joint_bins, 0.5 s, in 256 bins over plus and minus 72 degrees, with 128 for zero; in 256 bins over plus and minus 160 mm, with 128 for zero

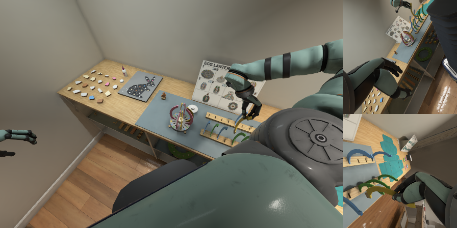R joints 91 104 -120 126 -131 125 -73, 173 -460 279, -36 22 -91, -57 -82 3, 1, tips 13 33 105, 17 47 106, 3 45 106. L joints 19 85 -15 103 141 -83 -31, 382 366 335, 0 -2 -100, -34 94 -2, 46, tips 12 -10 104, 18 -69 106, 3 -69 106. Torso joints 448. Base. Head -25 55. Camera 57 -31 709, 52 -24 -82, -42 -91 0

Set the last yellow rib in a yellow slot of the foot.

147 107 138 144 107 154 95 0 128 128 128 128 128 128 128 128 128 128 128 128 128 128 128 128 147 128 128 128 128 128 128 128 128 128 129 128 128 128 128 128
